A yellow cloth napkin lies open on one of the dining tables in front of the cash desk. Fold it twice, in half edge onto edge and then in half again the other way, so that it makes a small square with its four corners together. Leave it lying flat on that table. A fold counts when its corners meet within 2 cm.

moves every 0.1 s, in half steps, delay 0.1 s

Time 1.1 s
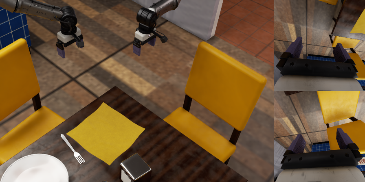C545 R438771581500600500433500426094e368685568 L524779602500600500433500426094e563739673

hold
B502500495
B507500483
B515500466
B522501450
B527502439
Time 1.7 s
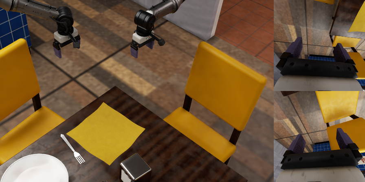C545 R433771580500600500426500432094e361685573 L519779593500600500426500432094e565740660

B530502433
B530504431
B529506433
B525506441
B519505454
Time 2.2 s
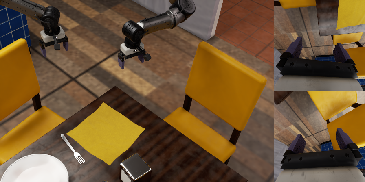C545 R419771579500600500412500452094e348685590 L506779571500600500412500452094e567739625

B512504469
B505502486
hold
hold
hold
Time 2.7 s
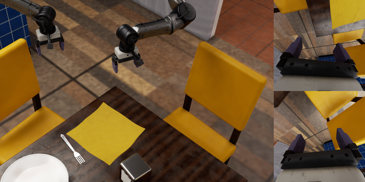C545 R416771580500600500410500457094e345685594 L502779567500600500410500457094e566739618

hold
R515502477500484500496 L500500492500508500496
R528506451500468500490 L498502484500518500490
R537510432500456500500 L498502476500524500500
R543510422500448500500 L497500474500526500500
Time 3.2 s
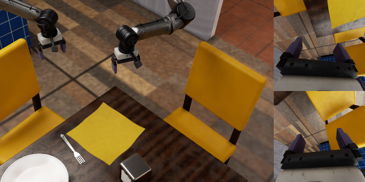C545 R420772571500600500420500440085e345707597 L502780564500600500405500467094e565738616

R549510414500442500492 L496500470500530500500
R555512404498436501500 L497502466500534500491
R559512397498432501493 L496502462500536500487
R561512395498430501500 L494502464500536500500
R559512397498430501494 L494502464498536501493
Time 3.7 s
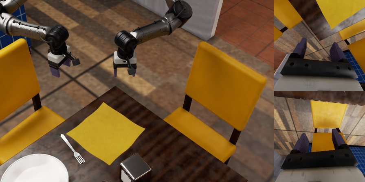C545 R435775547500600501467501406070e364735586 L501780555500600501400500498071e559733612

R557512396498430501500 L494502464498536501500
R559512395498430501493 L494502464500536500493
R559512395498430501500 L494500464500536500500
R559512395498430501494 L496500464498536501494
R559512395498430499500 L497502466498536501500
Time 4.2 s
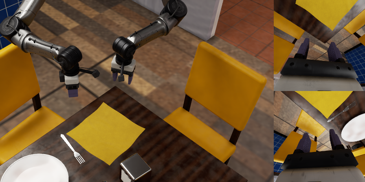C545 R451778519500600501530501405051e388739570 L500781545500600500405500531051e552729608

R557512396498432499493 L495504466500536500493
R557512396498432499500 L494502464500536500500
R550510408496438501497 L495502468500532500497
R537506430496454501500 L498500476498524501500
R521504457496472501500 L497500488498516501500
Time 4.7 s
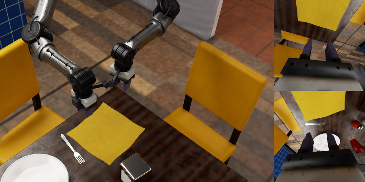C545 R465781495500600501577501436041e413733558 L499781537500600500418500558041e544725605

R507502479498488501500 L499500496
hold
hold
hold
R500504500 L500504500
R500512500e498512501 L500512500e499504498
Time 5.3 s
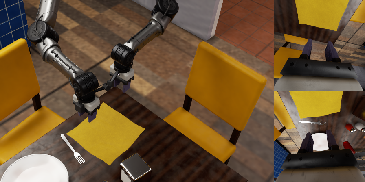C545 R466781493500600500580500440041e416732557 L499781536500600500420500560041e543725604

R500524500e498526501 L500524500e499518496
R498538501e498538501 L500536500e499534498
R500546500e498542501 L501548502e496544501
R500552500e501544502 L498554501e494548502
R500548500e500544500 L498548501e496544501
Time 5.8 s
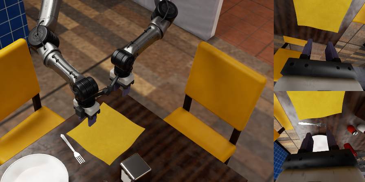C545 R466790493500600500580500440041e416742557 L499791536500600500420500560041e543734604

R500544500e498544501 L500540500e500542500
R500540500e498542501 L502540499e500542500
R500540500e500542500 L500542500e498540501
R500538500e500540500 L498540501e498538499
R500540500e500540500 L500538500e499540498
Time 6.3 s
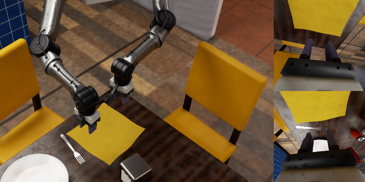C545 R466802493500600500580500440041e416753558 L499802536500600500420500560041e543745604

R500540500e500540500 L500538500e500540500
R500538500e498538501 L500538500e500538500
R500536500e498538499 L500536500e499538498
R499538498e499540498 L500540500e500540500
R500540500e500542500 L500542500e500542500
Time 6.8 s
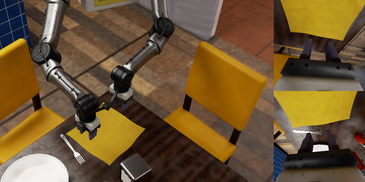C545 R466813493500600500580500440041e416764558 L498812536500600500420500560041e543756604

R502542499e500542500 L501542502e500540500
R500536500e498540499 L500534500e502538499
R500524500e496532499 L500522500e503530497
Re496516499 L500510500e501516498
hold
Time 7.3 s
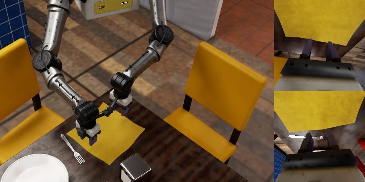C545 R466821493500600500580500440041e416772557 L498821536500600500420500560041e544764604

hold
L502502499
hold
R501506502 L501504502
R507536511500502500500 L503534510501502498500
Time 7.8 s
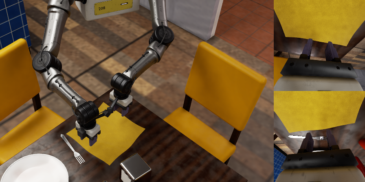C545 R466821493500600500580500440041e416772557 L499821536500600500420500560041e544764604

R512568520500504500500 L507566517501504498500
R512570520 L507568517
R505550509 L505548509
R499530498 L499530498
R499520496 L498520494
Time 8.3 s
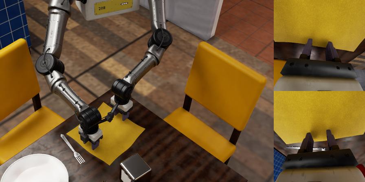C545 R468835496500600500579500438041e418778560 L500835539501600500421500562041e541771607

R500510500 L498512501
L501508504
R499510502500500500500
hold
R499510504500500500490 L501508504500500500490
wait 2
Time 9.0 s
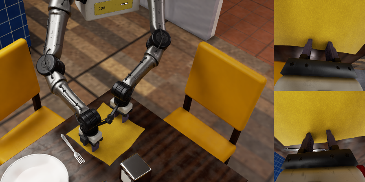C545 R468835495500600500579500438041e418778560 L500835538500600500421500562041e541771607

hold
hold
hold
R499510504500500500490 L502508506500500500490
R499508504500500500490 L502506506500500500490
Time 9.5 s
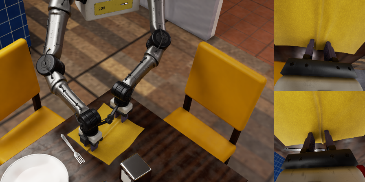C545 R468835495500600500579500438027e419778560 L500835538500600500421500562027e541771607

R499508504500500500490 L502506506500500500490
R499508504500500500490 L501506504500500500490
R499508504500500500493 L501508504500500500494
R499508504500500500494 L501506504500500500494
hold
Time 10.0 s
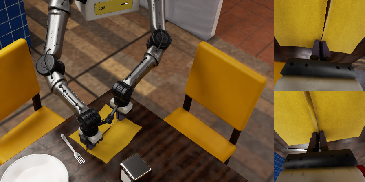C545 R468835495500600500579500438003e418778560 L499835538500600500421500562003e541771607

R501508504500500500495
hold
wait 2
R501504504 L501502504
R501500504 L501498504
R501490504 L501490502
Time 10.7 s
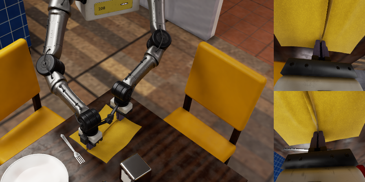C545 R468835495500600499579500438002e418778560 L499835539500600500421500562003e542771607

R501482504 L500482500
R500484500 L499484498
hold
hold
hold
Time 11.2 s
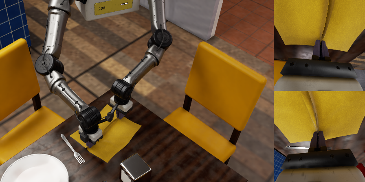C545 R468833496500600500579500438002e417777560 L499833539500600500421500562003e542770606

R500500500
hold
R500496500 L500496500
R501468498 L501470498
R505436495502500499500 L505438495
R513416486 L513418488e527458486
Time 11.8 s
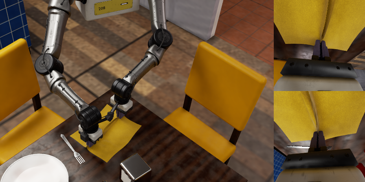C545 R468828496500600500579500438002e416775559 L500828539500600500421500562003e545768606

R521414480 L522414482e525452485
R531420477 L529420478502500499500
R534430474 L534428474
R534444474 L534444474
R532458475 L532458475
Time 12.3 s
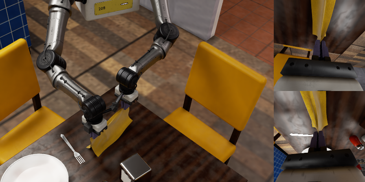C545 R475807490500600501579500438002e425765553 L506807533500600500421500562003e549756602

R519480487 L519480487
R502498499 L502498499
R479518516 L479518516
R464532526 L464534526
R454544535 L456546535
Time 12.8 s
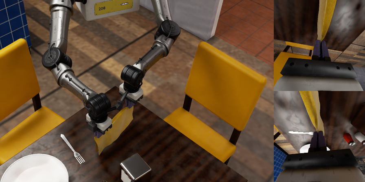C545 R476806490500600500579500438002e423766554 L507806532500600500421500562003e549757603

R450550538 L452550538
R451556540 L451556540
R451560540 L449558541e486532510
R450562538 L450560538
R452560536 L452558538
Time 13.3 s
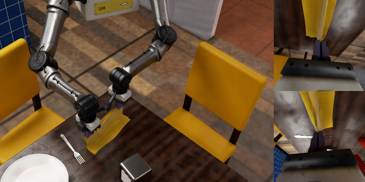C545 R463820500500600500579500438002e406775561 L494820543500600500421500562003e546766605

R457554532 L457554534
R462546529 L463546531
R469534523 L471536524
R476526517 L476526519
R483518513 L483518513
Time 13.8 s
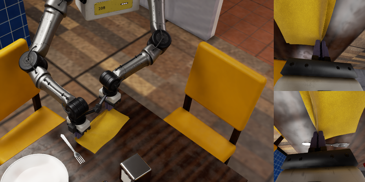C545 R453832508500600500579500438002e396780567 L484832551500600500421500562003e541774608

R488512509 L489510507
L495504503
hold
hold
hold
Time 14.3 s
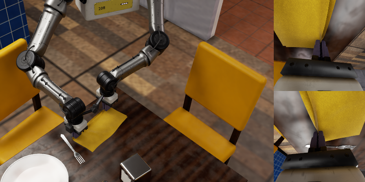C545 R451834509500600500579500438002e394781568 L482834552500600500421500562003e540775608

R498500501500500500522 L501500502500500500521
R497498503 L497498503
R491496506 L493496506
R486492510 L488492509
R481492513 L483492513
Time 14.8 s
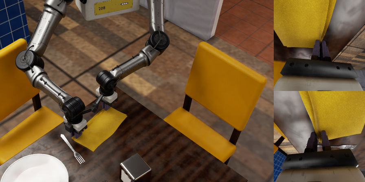C545 R449833510500600500579500438024e392780569 L481833553500600500421500562013e540775608

R481496515 L479496516
R483504513 L481504515
R486512510 L487512512
R493514506 L491514506
R497508503500500500517 L496508501500500500517
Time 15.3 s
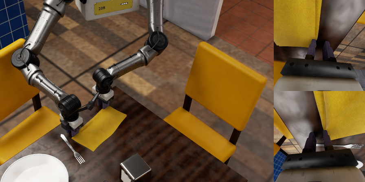C545 R445835513500600500579500438024e388780571 L477835557500600500421500562024e538776609

R500484500 L500484500
R502460499500504500500 L504458499
R513444501500516500500 L513428503e533466485
R524442506500532500500 L523410508
R539458512500550500500e516498490 L535410515
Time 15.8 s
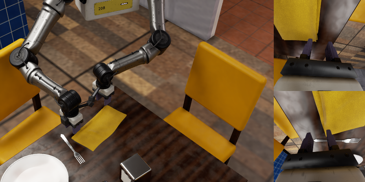C545 R447825514500600500571500429041e387778570 L479821557500600500422500562041e544770607

R548478516500564500500 L545420521
R550490517501570502500 L548428524
R550494517501570502500 L550430524
R548494516500570500500 L549436522
R548496516500570500500 L547442522
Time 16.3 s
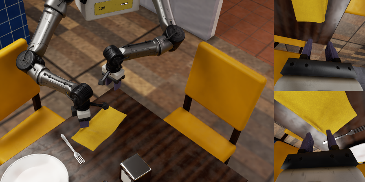C545 R460821518500600500516500401041e396782568 L491802563500600500421500562041e559763607

R548498518500570500500 L547450522
R550500517500570500500 L547454522e551474511
R550502517500570500500 L547460522e555456510
R548504516500568500500 L545464521e553454511
R539504512500554500500 L538474517
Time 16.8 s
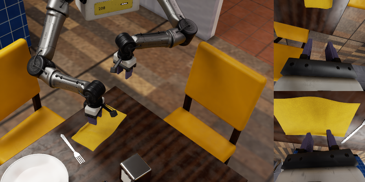C545 R473821523500600500454500411041e407789570 L504790569500600500421500562041e573754610

R525502510500538500500 L524482512
R511500503500520500500 L510490508
hold
hold
hold
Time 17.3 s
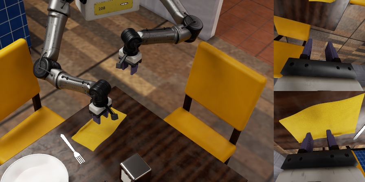C545 R476821524500600500438500421041e411791570 L507787571500600500421500562041e577753612

R509536494500492500500
R515570486500486500500
R512568491
R505544497499496498500
R500528500
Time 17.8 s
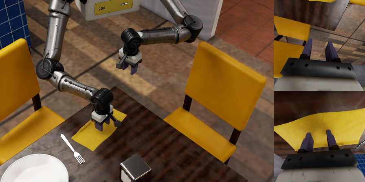C545 R479833522500600500444500417041e414794572 L507787571500600500421500562041e577753612

R498518501500500500491
R500510500
R502506499500500500490
R501506502500500500490
R501504502500500500490
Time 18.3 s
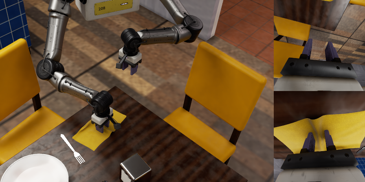C545 R479835522500600500444500417026e414794572 L507787571500600500421500562041e577753612

R499506502500500500490
R499506502500500500490
R499506502500500500492
R501504502500500500494
R499506502
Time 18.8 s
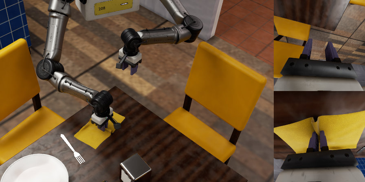C545 R479835522500600500444500417007e414794572 L507787571500600500421500562041e577753612

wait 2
R499504502
R499502502
R501498502
R501488502
R500482500
R499484498
hold
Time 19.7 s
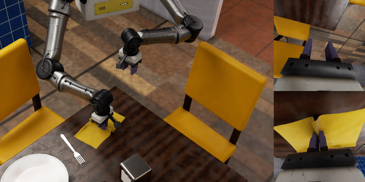C545 R479833522500600500444500417007e414794572 L507787571500600500421500562041e577753612

hold
hold
R498512501
R498520501501498502508
R499520502
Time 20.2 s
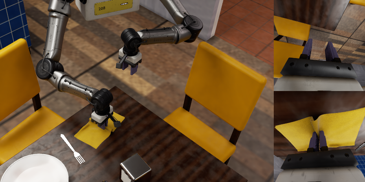C545 R478834522500600500444500417007e414794572 L507787571500600500421500562041e577753612

R500514500500500500520
R500508500
R501506502502500499527
hold
R501508502500500500512
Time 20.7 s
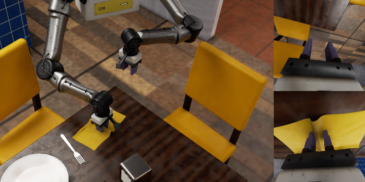C545 R479835522500600500444500417034e414794572 L507787571500600500421500562041e577753612

R499506502
R499506502500500500503
hold
hold
R499498502
R499484502
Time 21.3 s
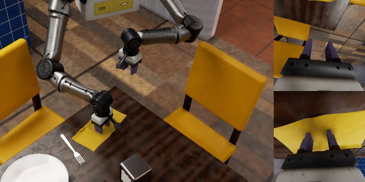C545 R479835522500600500444500417044e414794572 L507787571500600500421500562041e577753612

R500462500
R499444498
R499448498
R500462500
R500480500
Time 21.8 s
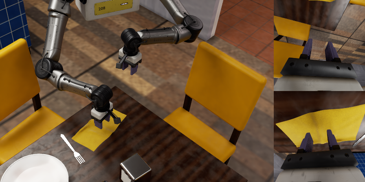C545 R478825522500600500444500417044e413791570 L507787571500600500421500562041e577753612

hold
R500500500
hold
R501506502500500500497
R503530503501498502500
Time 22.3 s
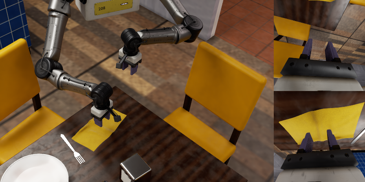C545 R478823522500600500444500417044e413791570 L507787571500600500421500562041e577753612

R507552504501496502500
R507554504
R502540501
R500528500
R500518500500500500491
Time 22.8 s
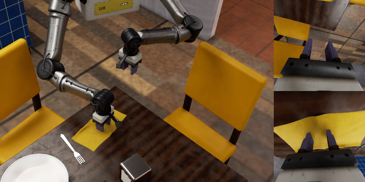C545 R479835523499600500446500416041e415794572 L507787571500600500421500562041e577753612

R500510500
R500506500500500500490
hold
R499504502500500500490
R499506502
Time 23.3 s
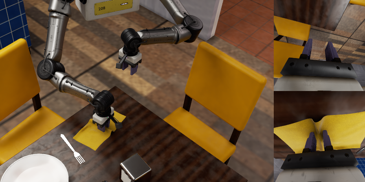C545 R480835523500600500446500416014e415794572 L507787571500600500421500562041e577753612

R499506502500500500493
R499506502500500500493
hold
R499506502501500502495
hold
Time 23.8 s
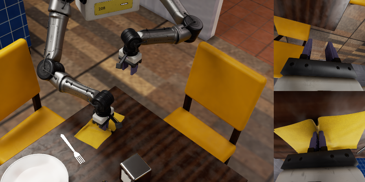C545 R480835522500600500446500416002e415794572 L507787571500600500421500562041e577753612

hold
R499504502
R499502502
R499498502
R499488502
R498480501
R499484498
hold
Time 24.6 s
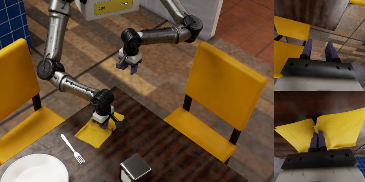C545 R479833523499600500446500416002e414793571 L507787571500600500421500562041e577753612

hold
hold
R503468503499502498500
R503438505
R503450503
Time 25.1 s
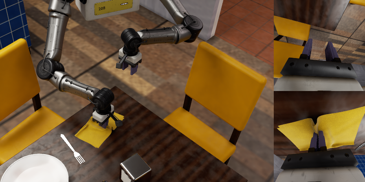C545 R480828523500600500445500416002e414792570 L507787571500600500421500562041e577753612

hold
R500500500
hold
hold
R506462509e492478486
